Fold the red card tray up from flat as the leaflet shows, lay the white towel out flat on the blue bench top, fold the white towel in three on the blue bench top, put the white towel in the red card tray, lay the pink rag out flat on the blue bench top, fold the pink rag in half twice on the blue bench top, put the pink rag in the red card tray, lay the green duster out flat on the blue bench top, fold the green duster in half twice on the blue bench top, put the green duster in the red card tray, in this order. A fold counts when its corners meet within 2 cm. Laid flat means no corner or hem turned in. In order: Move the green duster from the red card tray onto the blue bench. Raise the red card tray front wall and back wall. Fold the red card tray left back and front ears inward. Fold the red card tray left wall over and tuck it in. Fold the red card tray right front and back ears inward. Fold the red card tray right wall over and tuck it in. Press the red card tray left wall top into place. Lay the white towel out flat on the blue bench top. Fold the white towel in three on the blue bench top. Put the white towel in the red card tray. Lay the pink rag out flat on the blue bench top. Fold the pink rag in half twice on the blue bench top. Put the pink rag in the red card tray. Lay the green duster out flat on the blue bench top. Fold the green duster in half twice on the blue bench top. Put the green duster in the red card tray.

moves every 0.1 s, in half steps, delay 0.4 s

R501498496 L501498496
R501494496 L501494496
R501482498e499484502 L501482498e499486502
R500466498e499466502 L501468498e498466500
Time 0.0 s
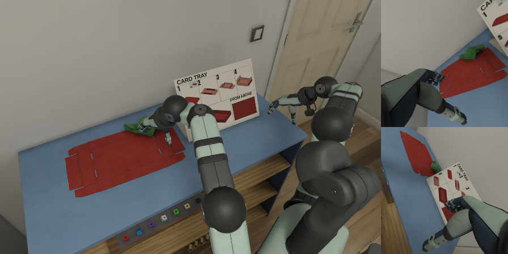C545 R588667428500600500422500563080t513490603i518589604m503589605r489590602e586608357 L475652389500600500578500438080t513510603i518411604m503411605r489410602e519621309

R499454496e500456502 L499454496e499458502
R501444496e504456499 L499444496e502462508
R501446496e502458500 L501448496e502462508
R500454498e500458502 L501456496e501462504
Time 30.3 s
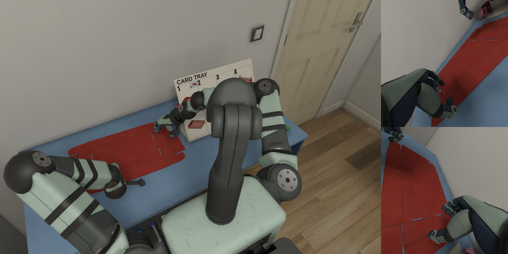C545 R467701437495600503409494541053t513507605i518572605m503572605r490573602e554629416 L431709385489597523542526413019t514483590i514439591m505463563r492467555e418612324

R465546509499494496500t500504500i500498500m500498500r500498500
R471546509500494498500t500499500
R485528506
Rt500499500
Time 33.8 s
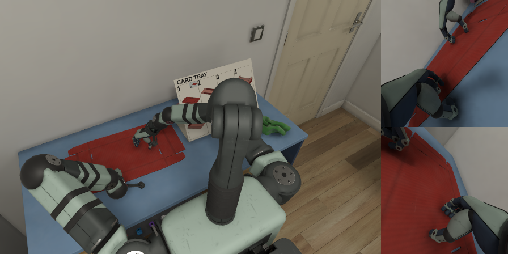C545 R445726441500600500403499526048t513509604i518570605m504570605r490570602e530648413 L428729392492598516543518411019t514483590i514439591m505463563r492467555e415627334

hold
L500500502
Rm499501501 L499502504
L499502504
Rm499501500 L497500505
L498500507
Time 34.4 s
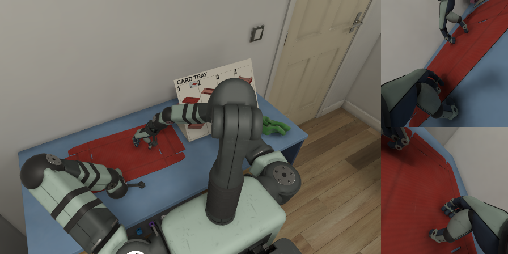C545 R445726441499600500403499526048t513509604i518570605m504570605r490570602e530648413 L429728392492598516543518411019t514483590i514439591m505463563r492467555e415627334

L500500506
L500498508
L498498509
L498500509
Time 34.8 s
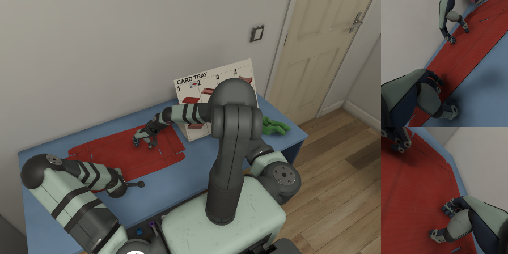C545 R445726440499600500403499526048t512509604i518570605m503570605r490570602e530648413 L428729393492598516543518411019t514483590i514439591m505463563r492467555e415628334

L498500509
Ri500499500 L498500507
L496498507t500499500
hold
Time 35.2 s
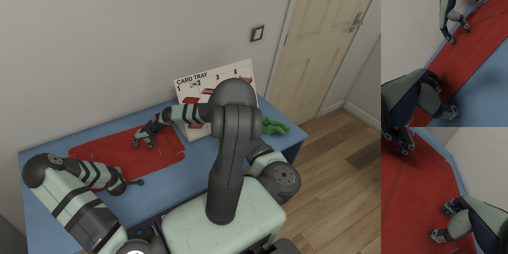C545 R445726440499600500403499526048t512509604i518570605m503570605r490570602e530648413 L427729395492598516543518411019t514483590i514439591m505463563r492467555e415628335

R503510497t501499500m501501501 L499498504500498500500t500498500
hold
hold
Rt501499500 L500498502t501498500
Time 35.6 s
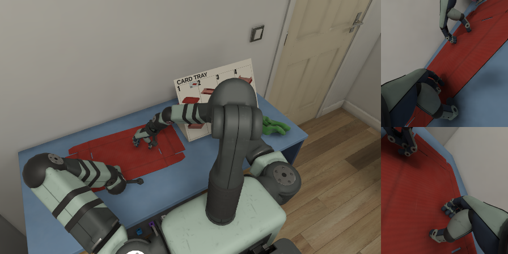C545 R445726441499600500403499526048t512509604i518570605m503570605r490570602e530648413 L426729396492598516543517411020t513484591i514439591m505463563r492467555e415628335

L499496502
hold
L500494502t501497499
L503492503
L503490503
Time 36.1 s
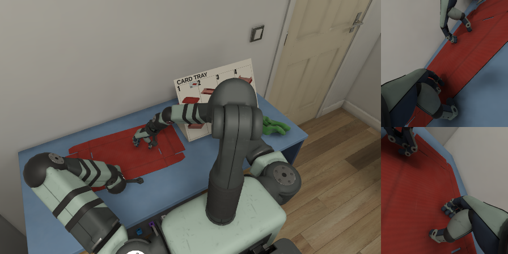C545 R445726441499600501404499526048t512509604i518569605m503570605r490570602e530648413 L426729396492599515543517411020t513484591i514439591m505463563r492467555e415628335

L501488506t501496499
Ri500501500 L500492502t500499500
L500494500t500501500
Rt501500501
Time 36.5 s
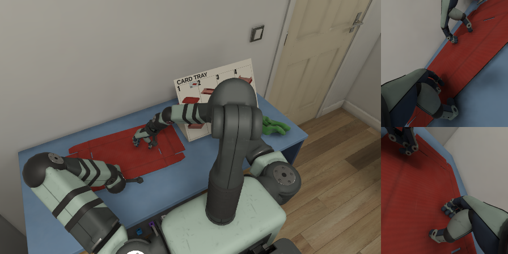C545 R445726441499600501404499526048t513509604i518569605m503570605r490570602e530648413 L426728397492598516543517411020t514484591i514439591m505463563r492467555e416627335

hold
hold
hold
Rt501499500
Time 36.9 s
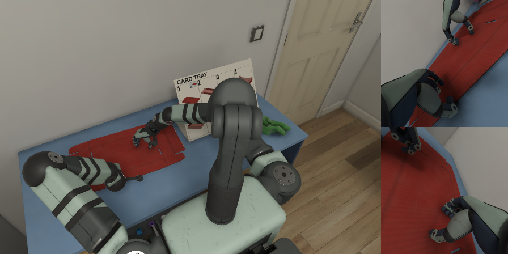C545 R445726441499600501404499526048t513509604i518570605m503570605r490570602e530648413 L426726398492598516543517412018t514482590i514439591m505463563r492467555e416626335

L501502498
Rm501502500
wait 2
Rm500501500 L516500500496502499500
R505512495t501499500 L532500498491502496500
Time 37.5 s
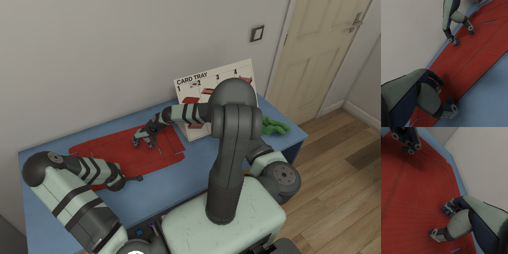C545 R445726441499600501404499526048t513509605i518570605m503570606r490570602e530648413 L426727397492598516543517412019t514482590i514439591m505463563r492467555e416626335

L541500498490502494500
R505514497 L538502497491502496500e515502517
L524506498493502498500
Rt501499500 L508508500
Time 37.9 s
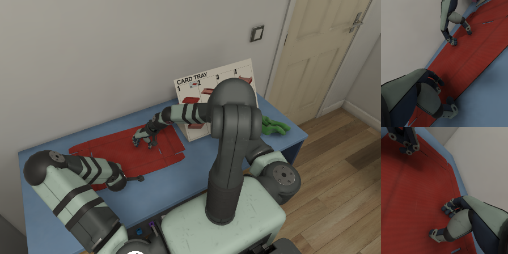C545 R445726441500600501404500526049t512509605i518570605m504570605r490570602e530648413 L429727397494599512543514411019t514482590i514439591m505463563r492467555e418625337

Rm499500500 L500508500
L500508500
Rt502499500 L502508501
L502508501
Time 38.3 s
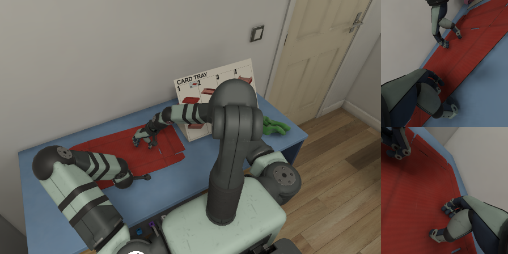C545 R445726441500600500403499526049t512509605i518570605m504571605r490570602e530648413 L435728397496600508542509410019t514482590i514439591m505463563r492467555e420626339

L502504501
Rm500500501
Lt500501501
Rm500499500
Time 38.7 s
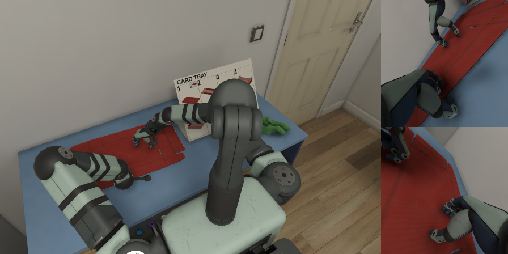C545 R445726441499600500403499526049t512509604i518570605m503570605r490570602e530649413 L435730397496600508542509410019t514482590i514439591m505463563r492467555e420627340

Ri500499500
Rm500499500 L499502502
L497502505
Rt502500500 L496502507
L496502507
Rm500499501 L496502507
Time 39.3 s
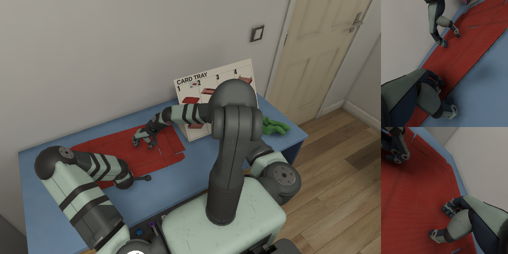C545 R445726441499600501403499526049t512508604i518570605m503570605r490570602e530649413 L435730397496600508542509410019t514483590i514439591m505463563r492467555e420627340

L496502507
Rt502500501 L498502507
L498502509
Ri500501500 L498502509
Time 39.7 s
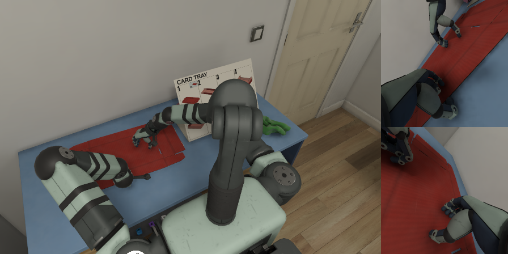C545 R445726441499600501403499526049t512508604i518570605m503570605r490570602e530649413 L434730399496600508542509410019t514483590i514439591m505463563r492467555e420627340

Ri500501500 L498502509
Rt503500500 L498502509t500499500
Lt500498500
hold
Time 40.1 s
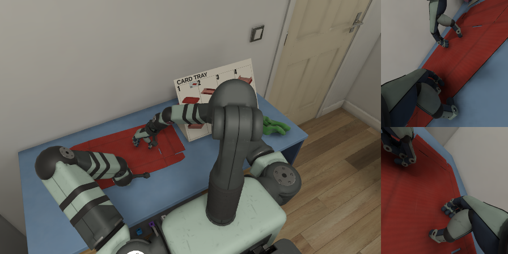C545 R445726441499600501403499526048t512509605i518569605m503570606r490570602e530649413 L433730400496600507542508409020t513484591i514439591m505463563r492467555e420628341

Rm501498500 L499502504t501497500
hold
L497498505
L498494507t502496499
L500490506
Rm500499500 L501488504t502495498
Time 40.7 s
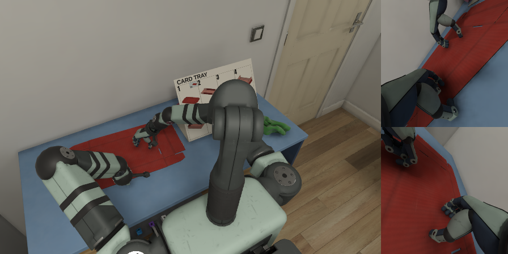C545 R445726441499600501403499526048t513509604i518570605m503570606r490570602e530649413 L433730400496600507542508409021t513485591i514439591m505463563r492467555e420628341

L501486504t502494498
L501484506
L502484508
L500484508t502494498
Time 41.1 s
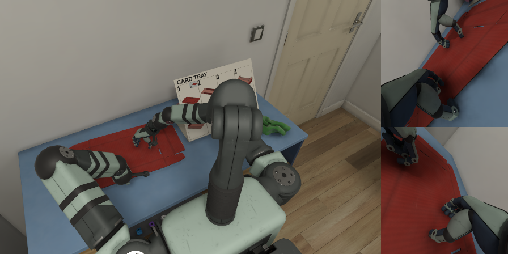C545 R445726441499600501404499526048t513509604i518570605m504569605r490570602e530649413 L433728401496600507542508409021t513485591i514439591m505463563r492467555e420627340

L500484510t502493497
L500484510
Rm501500500 Lt502493497
Ri500499500m500501500 Lt502493497
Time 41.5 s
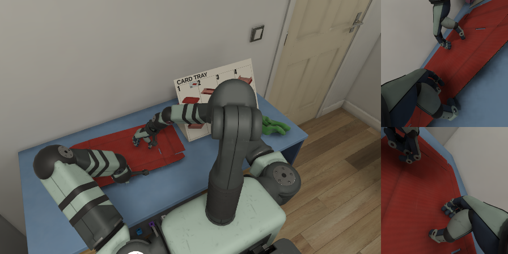C545 R445726441499600501403499526048t513509604i518570605m503569605r490570602e530649413 L432726401496600507542508409021t513485591i514439591m505463563r492467555e420625339

hold
hold
L500488508
Rt503499501 L497482511
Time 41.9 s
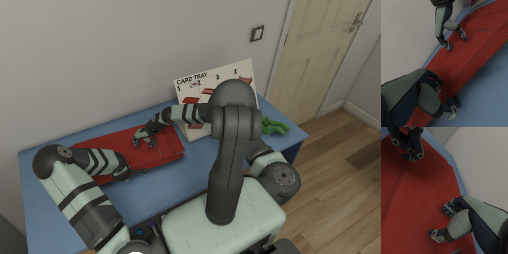C545 R445726441500600501403499526048t512509604i517570605m504569605r490570602e530649413 L432725402496600507542508409019t513483590i514439591m505463563r492467555e421624339

L495478514
Ri501499500 L496478516t502495499
Rt504498500 L496480516
L494480518t502496499
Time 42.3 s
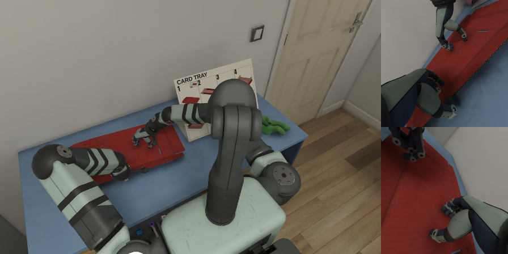C545 R445726441500600501403499526048t512510604i517570605m503570605r490570602e530648413 L432724402496600507542508409018t513482590i514439591m505463563r492467555e421623338

Rt505498500i500501500 L493480522t502496499
L494482524
Ri499501500 L494486524
Rt506497500 L494490524t501497499
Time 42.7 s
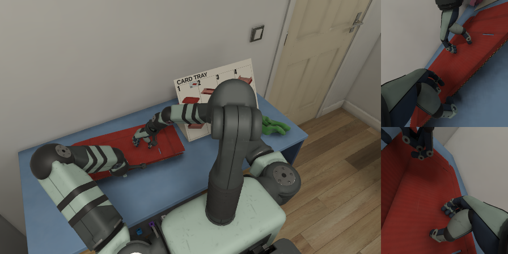C545 R445726441500600501403500526047t511510605i518569605m503570605r490570602e530648413 L430720405496600508542508410018t514482590i514439591m505463563r492467555e421622338

L494494524
L494498524t501497500
L494500524
Rt505498501 L494500524t501498500
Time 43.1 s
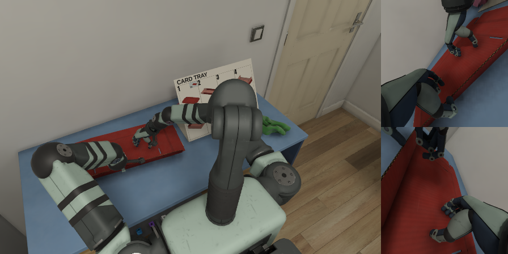C545 R445726441500600501403499526047t511510604i518570605m503570605r490570602e530649413 L428718409496600508542508410018t514482590i514439591m505463563r492467555e422621338

Rm500499501 L493502522t501498500
L495504520t501498500
L494504518
Rt504498500 L498504515t501499501
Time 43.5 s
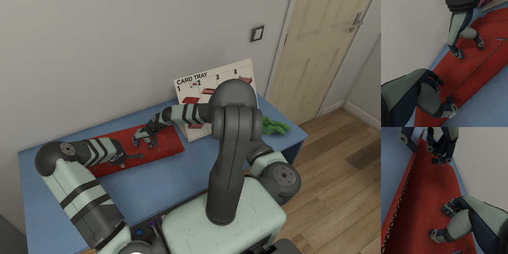C545 R445726441499600501403499526048t513509604i517570605m503570605r490570602e530649413 L427717414496600508542509410018t514482590i514439591m505463563r492467555e423622340

hold
L501500504t500499500
Rt503498500 Lt500499500
hold
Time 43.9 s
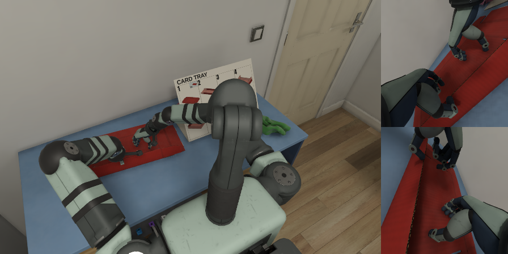C545 R445726441499600501403499526048t513509605i517570605m503570606r490570602e530648413 L425718418496600508542509410018t514482590i514439591m505463563r492467555e424624342

hold
L504494493
Rm500501500 L507486486
Rt503499500m500501500 L509484479
L512486472
L514494466t500500499
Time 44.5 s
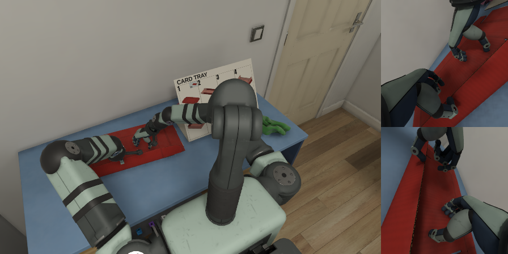C545 R445726441499600501403499526049t513508605i517570605m503569605r490570602e530648413 L425718418496600508542509410019t514483591i514439591m505463563r492467555e424624342

Rt502499500 L514500464t500501500
L514506466e489502488
Rt502499501 L513508470
L508506482
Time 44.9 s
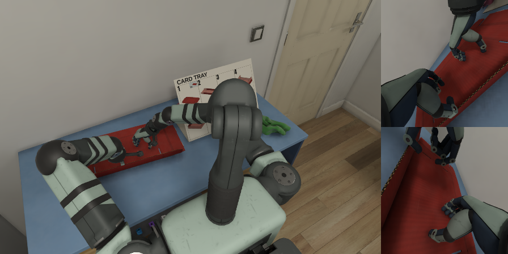C545 R445726441499600501403499526049t513509604i517570605m503570605r490570602e530648413 L428715413496600508542509410018t514482591i514439591m505463563r492467555e423620338

Ri501499500
R505514495
hold
L502502500
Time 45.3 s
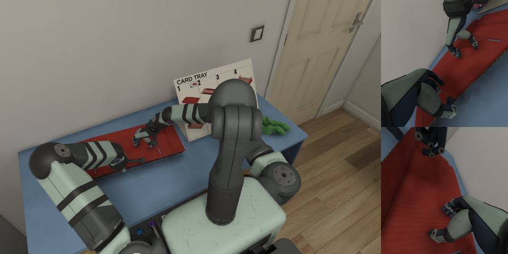C545 R445726441499600501403499526049t513509604i517570605m503570605r490570602e530648413 L430717406496600508542509410019t514482591i514439591m505463563r492467555e421620336

Rt502498500 L502512493500506500500
L503522489500510500500
Rt501498500 L501522496
L498516507500502500500
L494506516
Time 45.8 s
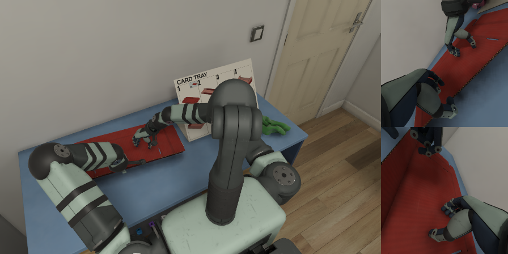C545 R445726441500600500403500526048t513509605i518569605m503570605r490570602e530648413 L430717406496600508541509409019t514482591i514439591m505463563r492467555e421621336

L493498520
L491494523
Rt502499499 L492492525
L492492525t499500500
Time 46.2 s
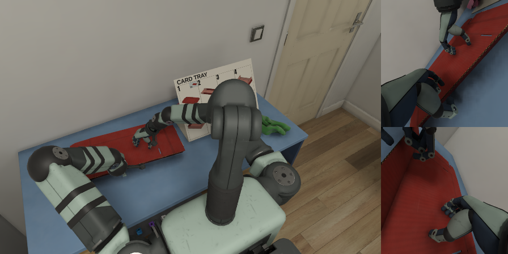C545 R445726441500600501403500526048t513509605i518569605m503570605r490570602e530648413 L430722406497600508537509408019t514482591i514439591m505463563r492467555e420623337

L490496525
Ri499500500 L490500525
L489504523
Rt501499501 L491508521t500499499
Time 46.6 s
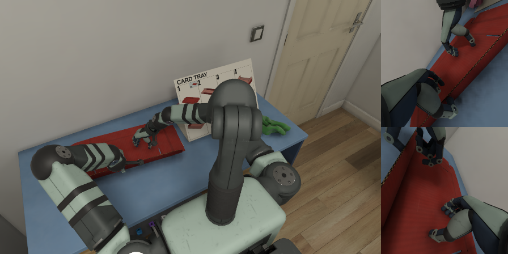C545 R445726441500600501403499526048t513509604i518569605m503570605r490570602e530649413 L428720411497600508537509408019t514483591i514439591m505463563r492467555e421624339

L491512521
Ri500501500 L492516518
L494518516
L497518513
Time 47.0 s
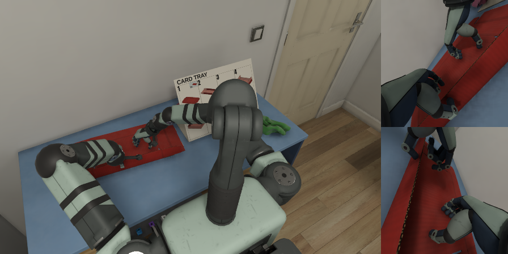C545 R445726441499600501403499526049t513508604i518570605m503570605r490570602e530649413 L426721416497600508537509408020t514484591i514439591m505463563r492467555e422626341

Ri501500500 L497518511
L496518507
Ri500499500m501500500 L495518505
L495520505
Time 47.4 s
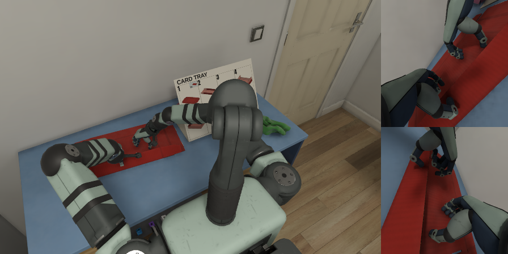C545 R445726441499600501404499526049t513509604i517570605m503570605r490570602e530649413 L424724420497600508537509408019t514483590i514439591m505463563r492467555e422629344

Rt504497500m501499500 L495522505
Rt504497501 Lt501500502
Rt505497501 Lt501500503
Rm500499501
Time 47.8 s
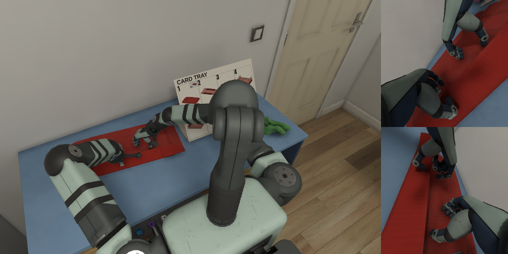C545 R446726441499600501403499526047t511510604i518570605m503570605r490570602e530649413 L424725421497600508537509408019t513482589i514439591m505463563r492467555e423631345

Rt505496500m499500500
Rt506496500 Lt501501504
hold
hold
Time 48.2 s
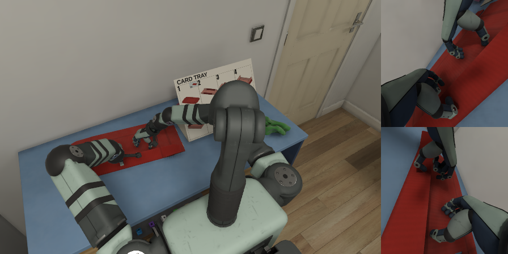C545 R446726440500600501403499526047t511510605i518570605m504570605r490570602e529649413 L424725421497600508537509408018t513482588i514439591m505463563r492467555e423631345

L499506496t501501504
Rt506496500m500501500 L501494489t501501505
L505488480
Ri500501500 L510482473
L513482470
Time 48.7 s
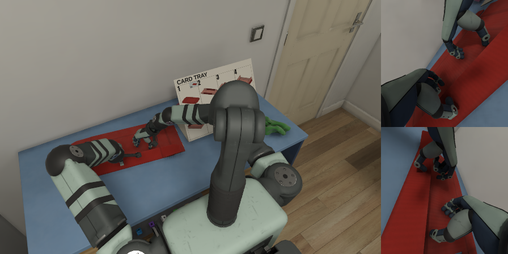C545 R446726441500600501403499526047t512509604i518570605m503569605r490570602e529649413 L424725421497600508537509408019t513483589i514439591m505463563r492467555e423630345

Rt504499501m500502501 L513484470
L515490467t500499499
Ri499502501 L514496466t500499498e488494484
Ri500501500 L513500468t500499497
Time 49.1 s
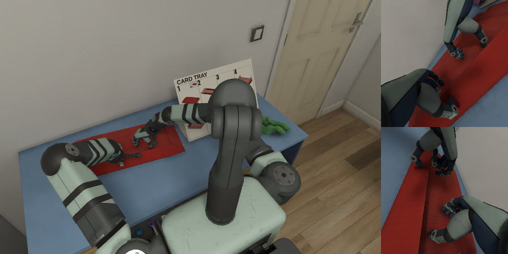C545 R445726441499600500403499526049t513508604i518569605m503569605r490570602e530649413 L425722417497600508537509408020t514484593i514439591m505463563r492467555e422626341

Ri500499500 L513502470
Rt501503500i500497500m500499500 L508502482
Rt500511499i500494500m500497500
Rt501518497i500491499m500495499
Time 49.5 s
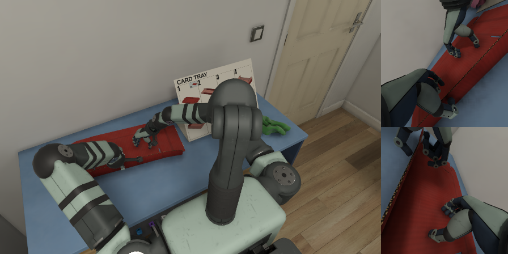C545 R445726441500600500403500526049t513508605i517571606m504570605r490570602e530648413 L428720410497600508537509408020t514483592i514439591m505463563r492467555e420623338

Rt501515498m500496499
Rt501508499i500498500m500499500 L502496500
R503512497t500500501i500502500m500502500 L500478498498500499500
Rt500496501i500503501 L499456494
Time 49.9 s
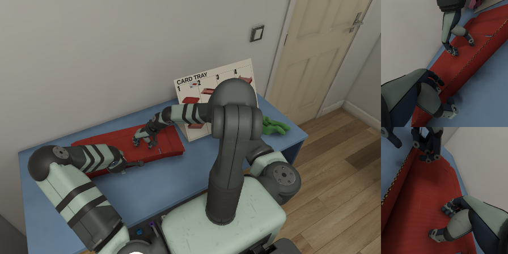C545 R445726441500600500403500526046t513509605i517568605m503569605r490570602e530648413 L429720407497600508537509408019t514483591i514439591m505463563r492467555e420623337

Rt500495501i500504501m500503501 L499448494496500499500
R505510497t500494501 L497452495496500499500
R510510489i500504500 L484464500495498497500
R514510482t500493500m500501500 L469478501493498496500
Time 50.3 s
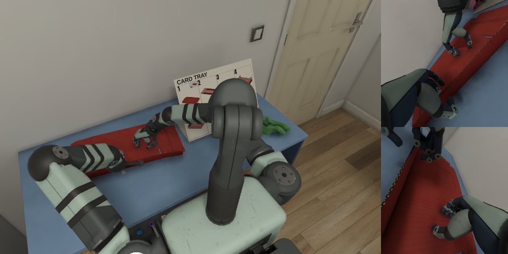C545 R445726441499600500403499526034t513518604i517564605m503567605r490570602e530648413 L429717407497600507538508408019t514483591i514439591m505463563r492467555e420620335

R518510473500498498500 L463486501491496498500
R522510464i500501500e521502509 L463486499493494498500
R523510461498496499500t501495501i500501500 L465486499493496498500
R523510459498496499500t501496501 L466488502493496498500
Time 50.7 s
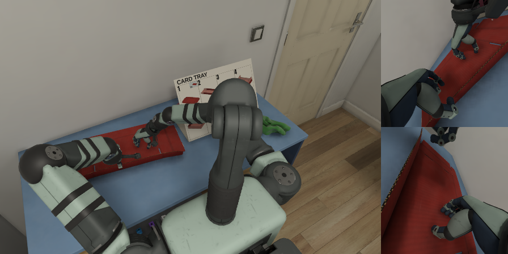C545 R446726440499600501403499526038t512517604i517567605m503569605r490570602e531647413 L426708406499600504538504408019t514483591i514439591m505463563r492467555e420615330

R520510458500496498500 L476498512
R518510458500496498500 L488510519498498499500
R519510460 L494514524498498499500
R521510460498496499500 L496512524498500499500
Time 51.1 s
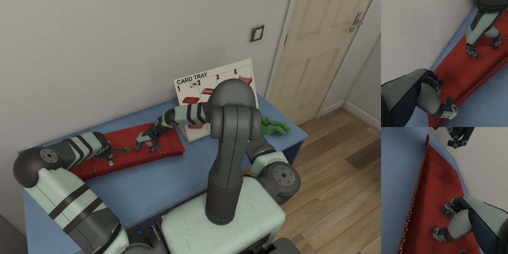C545 R449726433499600500403499524043t511513604i517569605m503570605r490570602e536646415 L418705406501600498541498409019t514483591i514439591m505463563r492467555e419615328

R523510459 L498512523498500499500
R523510459500496500500 L498512523
R523510461500496500500 L496514524498498500500
R523512459498496499500 L496514524
